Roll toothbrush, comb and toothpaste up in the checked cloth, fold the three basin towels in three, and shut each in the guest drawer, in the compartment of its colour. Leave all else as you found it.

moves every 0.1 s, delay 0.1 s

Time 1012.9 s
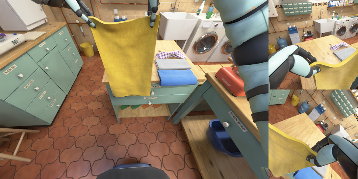C550 R517521339498600497501503600001t514534603i517548605m504547604e571521294 L464524340563577498501496400000t513468604i518454604m503458605e391525272 E497534

hold
hold
hold
hold
R500499498
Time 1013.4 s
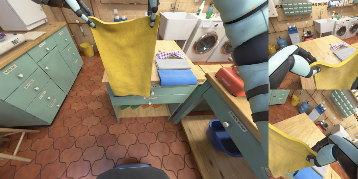C550 R517521339498600497501503600001t514534603i517548605m504547604e571521294 L464524340563577498501496400000t513468604i518454604m503458605e391525272 E497534

L501498497 B501500500
R501499496 L501498496 B502500500
R501499495 L501499496 B503500500
R501498494 L501499495 B504500500
R501498493 L501498493 B506500500
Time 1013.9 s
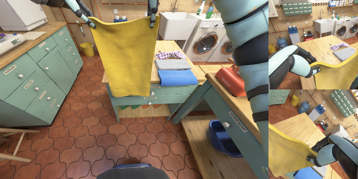C550 R516522338498600497501503600001t514534603i517548605m504547604e572521294 L464524339563577498501496400000t513468604i518454604m503458605e390525272 E497534

R501498492 L501498492 B507499500
R501499492 L501499492 B508499500
R502499490 L501499490 B509500500
R501498489 L500498489 B509500500
R500498488 L500498488 B510499500
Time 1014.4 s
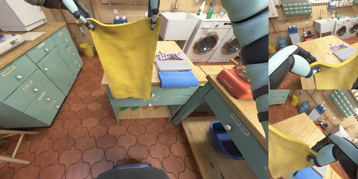C550 R517522334498600497501503600001t514534603i517548605m504547604e574520293 L464524335563577498502496400000t513468604i518454604m503458605e388525269 E497534

R500497486 L501498487500501500500 B511499500
R501498487 L502498487 B512500500
R501499487 L501498486 B513500500
R501499486 L500499486 B514499500
R501498484 L501499485 B515499500
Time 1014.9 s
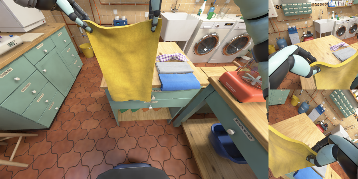C550 R516522327498600497501503600001t514534603i517548605m504547604e578517291 L464524328564577498501496400000t513468604i518454604m503458605e386524266 E497534

R502498483 L501498484 B515499500
R501498483e503498498 L501498483 B515499500
R501497483 L501498483 B516499500
R500498483 L500498483 B516499500
R500499483 L501498484 B516499500
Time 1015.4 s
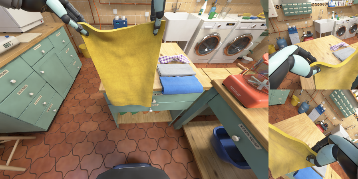C550 R516521318498600497501503600001t514534603i517548605m504547604e581513288 L464523320564577498501496400000t513468604i518454604m503458605e382523261 E497534

R501498482 L501498482 B516499500
R501498482 L501498482 B517499501
R501498483 L501498482 B517500500
R501499484 L501499483 B516500500
R500498483 L500499483 B516499500
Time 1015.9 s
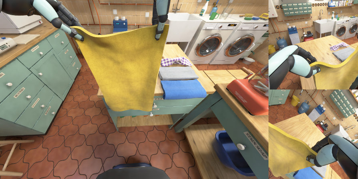C550 R516521309498600497501503600001t514534603i517548605m504547604e584508284 L464523310563577498501496400000t513468604i518454604m503458605e379521256 E497534

R501498482e502497497 L500498483 B516499500
R502498482e502497498 L502498483 B516499500
R501498484 L501498484 B516499500
R501498484 L501498484 B515499500
R501500485 L501500485 B514499500
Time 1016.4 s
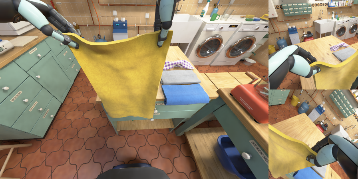C550 R516522301498600498501503600001t514534603i517548605m504547604e586506282 L464524302564577498501497400000t513468604i518454604m503458605e377520250 E497534

R501498485 L501498485 B514499500
R501498486 L501498486 B513500500
R501499487 L501498487 B512500500
R500498487 L500498487 B511499500
R500498488 L500498488 B511499500
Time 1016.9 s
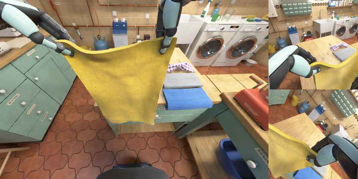C550 R516522293498600497501503600001t514534603i517548605m504547604e587502278 L464524295564577498501496400000t513468604i518454604m503458605e375519246 E497534

R501498489 L501498489 B510500500
R501498491 L501499491 B509500500
R501498491e500501500 L500499492 B508499500
R501498492 L501498492 B507499500
R501499493 L502498493 B505500500
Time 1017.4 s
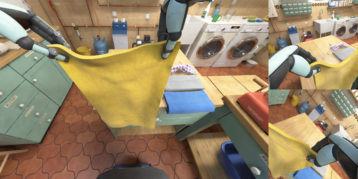C550 R516521288498600497501503600001t514534603i517548605m504547604e588499276 L464524290564577498501496400000t513468604i518454604m503458605e375518242 E497534

R501498494 L501498494 B504500500
R500498494 L500498494 B504500500
hold
R501499499 L501499499
hold
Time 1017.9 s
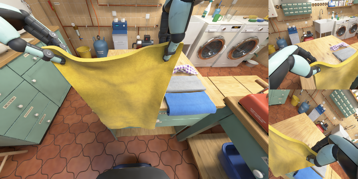C550 R516521286498600497501503600001t514534603i517548605m504547604e588498275 L464524287563577497501496400000t513468604i518454604m503458605e374518241 E497534

hold
hold
hold
hold
hold
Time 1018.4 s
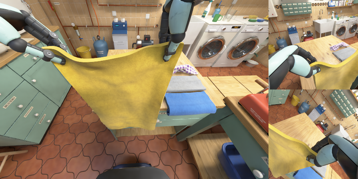C550 R516521286498600497501503600001t514534603i517548605m504547604e588498275 L464524287563577497501496400000t513468604i518454604m503458605e374518241 E497534

hold
hold
hold
hold
hold
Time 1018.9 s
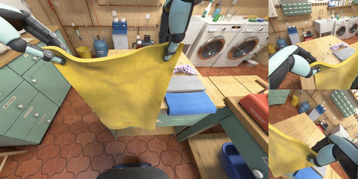C550 R516521286498600497501503600001t514534603i517548605m504547604e588498275 L464524287563577497501496400000t513468604i518454604m503458605e374518241 E497534

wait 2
R501503509501500500500 L500502509501500501500
R500508520e502510507 L499506520501499503500
R500510525501500501500 L499508525501499503500
R500509525502500501500 L499508525501499503500
R500509524 L499508524501498503500
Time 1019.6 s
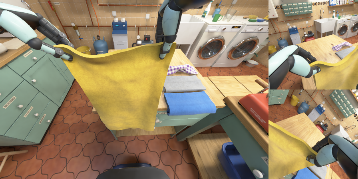C550 R516524293498600498501502600001t514534603i517548605m504547604e588502278 L463526295561579499501497400000t513468604i518454604m503458605e375519246 E497534

R499509524502501501500 L499508524502498503500
R499512527503501501500e496524516 L499513528
R498515532e494529519 L498517532502499501500
R498517536502500500500e493530518 L498518536
R498517536 L498517536502499500500
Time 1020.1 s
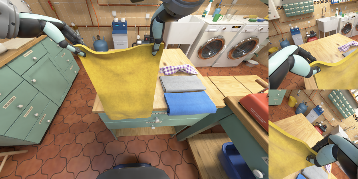C550 R515532310497600501501499600001t514534603i517548605m504547604e586513286 L462534311558582501504499400000t513468604i518454604m503458605e378524255 E497534

R498519535502500500500 L498516534502498500500
R498517532503500500500e491532514 L498514532
R500519526 L498517527502499500500
R501521523502500501500 L498520524
R500520522 L498520523502499500500
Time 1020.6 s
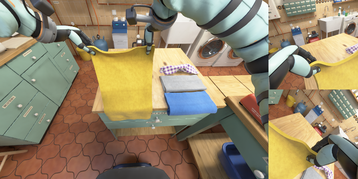C550 R514542328497600503501497600001t514534603i517548605m504547604e583528292 L461543329558582504505501400000t513467604i518454604m503458605e381531263 E497534

R499519521502500500500 L498520523
R498520522503500500500 L499520523501498500500
R498521524 L500521524502498500500
R497521524e487530504 L500522524
R497521523502500500500e486531503 L500521523
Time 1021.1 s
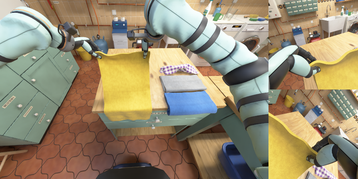C550 R514554342497600506501494600001t514534603i517548605m504547604e580541295 L460556343557582506507503400000t513467604i518454604m503458605e384540269 E497534

R499522521 L500521521502499500500
R501524519502500501500 L501523519
R501523518 L501522518
R500522517502500500500 L501522519501499500500
R499523517 L500523519502499500500
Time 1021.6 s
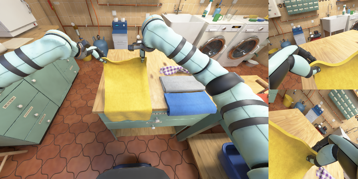C550 R513569354497600507501493600001t514534603i517548605m504547604e575554296 L460570356557582508507504400000t513467604i518454604m503458605e389549274 E497534

R499524518502500500500 L499524518502499500500
R500523518 L499523518
R501523519502499501500t501514494 L499522519501498500500
R500523522503500501500 L499523521502498500500
R499523525503500500500 L499524524503498500500
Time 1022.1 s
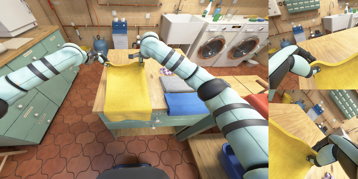C550 R513583366497599510501490600001t514534603i517548605m504547604e571561296 L460584367557581510509506401000t513467604i518454604m503458605e395557279 E497534

R500523527503500500500 L498525526
R501521525503500501500 L498523524502498501500
R502512515503500501500 L499513514
hold
hold
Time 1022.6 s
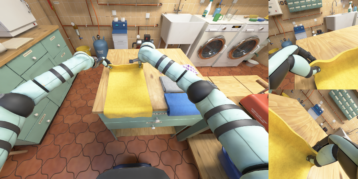C550 R513595379497599514501486599001t514534603i517548605m504547604e563563296 L459597380557581514511509401000t513467604i518454604m503458605e405564283 E497534

hold
hold
R500499499
R500499499 L501498500
R500498499
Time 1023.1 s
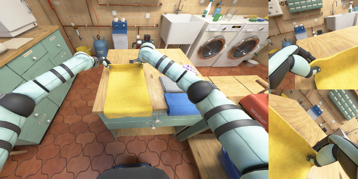C550 R513595379496599514501486599001t514534603i517548605m504547604e563563296 L459597380557581514512509401000t513467604i518454604m503458605e405564283 E497534

R500498499
hold
hold
hold
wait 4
R500498501 L501499502501502500500
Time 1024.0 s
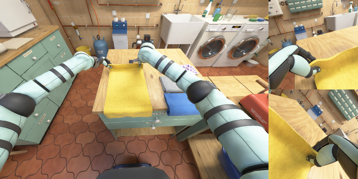C550 R513595379496599515501485599001t514534603i517548605m504547604e563563296 L459596381557581514512510401000t513467604i518454604m503458605e405564283 E497534

R500497505 L500498506501505500500
R500498507 L500498507500505500500
R499496505 L501495506501504500500t501484494
R500484499504500500500 L501483500504503502500e502492503
R501473492508500500500 L501473492506501503500
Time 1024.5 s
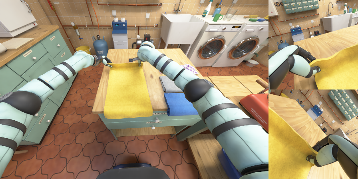C550 R512595382496599514501486599001t514534603i517548605m504547604e559561297 L459596384558581511504510401000t513467604i518454604m503458605e410564285 E497534

R502474483508500500500 L501474483506499502500
R502480477506500501500 L503479477506499502500
R503484475505500501500e520504497 L504483476505500502500
R502486476505500500500e518502497 L503485476504500501500
R502490475505500500500 L503489475504500501500
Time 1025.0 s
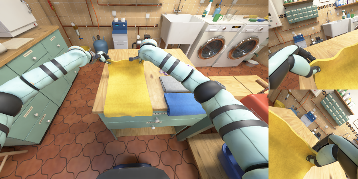C550 R513583374496596527501473596000t514535603i517548605m504547604e571563296 L460584376554582520504522402000t514467604i518453604m503458605e399559281 E497534

R503493474505500501500 L503493474504501501500
R503494475505500501500i500489496 L502494473504500501500
R503494475505500500500 L502495473505500501500
R502498475505500500500 L502497475505500501500
R501503475505500500500m500496498 L501501477504500502500
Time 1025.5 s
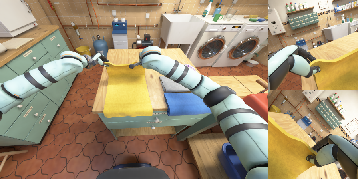C550 R514580361495592538501462593000t514535603i517548605m504547604e580567293 L460580363552581528504531405000t514467604i518453604m503457606e390560273 E497534

R501505476505500500500 L502503477504500502500
R501506476505500500500 L503505477504500502500
R501508476505500500500e508511493 L503507478504500501500
R502510478505500500500e508511492 L502509479505500501500
R502512479505500500500e506513491 L501510479505500501500
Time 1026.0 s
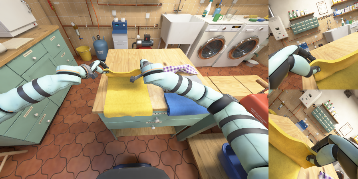C550 R514583349495588548501452588000t514535603i517548605m504547604e585574289 L461583351549580535504539408000t514467604i518453604m503457606e384566266 E497534

R501513479505500500500e505514491 L501511479504500501500
R501513482505500501500e504514492 L501512481504499502500
R501513484505500501500e504513492 L502513484505499502500
R501513486506500500500 L502514486505500501500
R500513487506500500500 L502513486505500501500
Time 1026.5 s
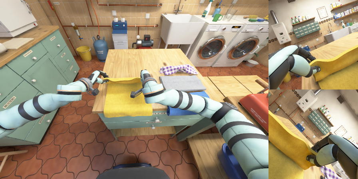C550 R514591339494582556501444583000t514535603i517548605m504547604e588581284 L461590341547577543503547412000t514467604i518453604m503457606e382575259 E497534

R500511489504500500500 L501511489504499501500
R500508492503500500500 L501509493503499501500
R500509493503500500500 L502508495503499502500e502507496
R501508494503500500500 L502507495e502506497
R501504496502500500500 L501504496501500501500e501505498
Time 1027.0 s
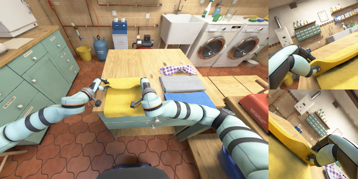C550 R514598335494577563501437578000t514535603i517548605m504547604e590587280 L461596337544575550503554416000t514467604i518453605m503457606e382583254 E497534

hold
hold
hold
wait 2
R501499500
hold
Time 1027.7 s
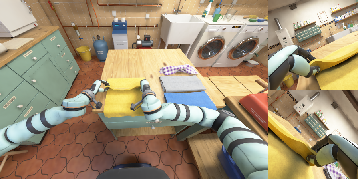C550 R514599334495576564501436576000t514535603i517548605m504547604e590588279 L461598336544575550503555416000t514467604i518453605m503457606e383584253 E497534

R501498499
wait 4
R501498498t501512495i500490496m500497499 L500498498t501486495i499509497m501506497
R501497497t500505498i500494498m500500499 L500497498t500492497i499505498m501502498
R501496497t499494501i500502500m500505501 L500496497t499504500i500496500m500492499
R501497497t499493501i500503500 L500496497t499504501i500498501m500494500
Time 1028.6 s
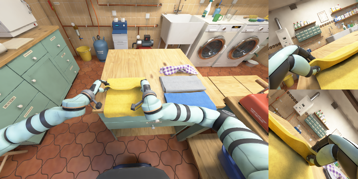C550 R515599333494576564501436576000t514535603i518548605m503547604e590588279 L461597335544575550503555416000t514467604i518453605m503457606e382584253 E497534

R501497496t499486501i500509500m500510501 L500497497t499510501i500492501m500488500
R502497496t499493501i500504500m500503501 L500498497t499506501i500497501m500495501
R501497496t500492500i500507500m500506500 L500498497t500509500i500493500m500492500
R500497496t500493500i500507500m500507500 L500497497t500509500i500491500m500491500
hold
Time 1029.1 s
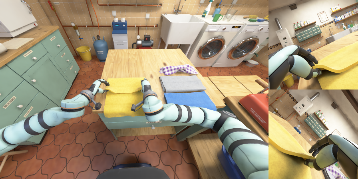C550 R515598332495576564501436576018t513523604i518555605m503555605e590588278 L461597334544575550503555416016t513475605i518446606m503446606e382583252 E497534

Lm500495500
L500498499
hold
hold
hold
R502497491t500498500i500502500m500502500e501500499 L501498491t500502500i500498500m500498500
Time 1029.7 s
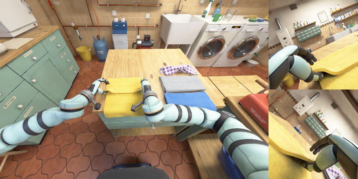C550 R515598332495576564501436576031t513517604i518561605m503562605e590589278 L461596334544575550503555416031t513483605i518438606m503438606e382583252 E497534

R502496484t500497500i500503500m500503500e501503497 L501497484i500499500
R501495481t500496500i500504500m500504500e500507495 L500496482t500504500i500497500m500496500
R501494481i500502500m500502500e500507495 L500495482501500500500t500502500i500499500m500499500
R502490484503497501500t500495500i500505500m500505500 L503490482505500503500t500506500i500495500m500495500
R503487487506494502500 L504485484509500506500
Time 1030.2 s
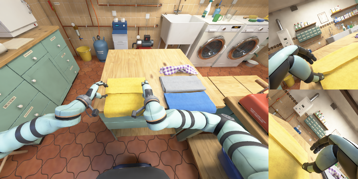C550 R515596323494576565501435576038t513514604i518565605m503565605e591591276 L460595326543574552503556417037t512486605i518436606m503435606e380583248 E497534

R503491492505496501500i500503500m500503500 L504489491506500504500
L502495497
R500498500
hold
hold
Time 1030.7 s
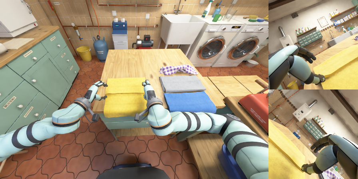C550 R516593321490572569498431572045t512510604i518568605m503569605e594589275 L461591323540572557500562421045t512490605i518432606m503431606e379584247 E497534

hold
B496499500
B484496501
B470492502
B462490503
B464490503
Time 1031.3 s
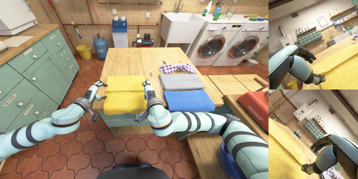C551 R516593320490572568498431573045t512510604i518568605m503569605e595589273 L461591322540572556500561421045t512490605i518432606m503431606e380584244 E497534

B475493501
hold
hold
hold
hold
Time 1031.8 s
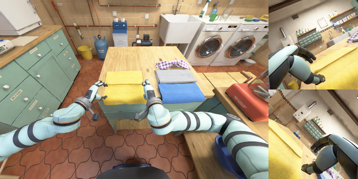C550 R516593322490572569498431572045t512510604i518568605m503569605e594589276 L461592324540572557500562421045t512490605i518432606m503431606e379585248 E497534

hold
hold
hold
hold
hold
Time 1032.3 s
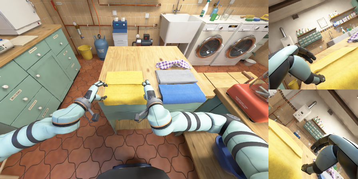C550 R516593321490572569498431572045t512510604i518568605m503569605e594590276 L461591323540572557500562421045t512490605i518432606m503431606e379585247 E497534

hold
R496497515499498500500 L502496516501498506500
R492497533498496499500 L504495535502497512500
R492498541497495499500e500472517 L505497543501496514500e519492537
R492498541497495500500e499472517 L504497543501496514500e520491536
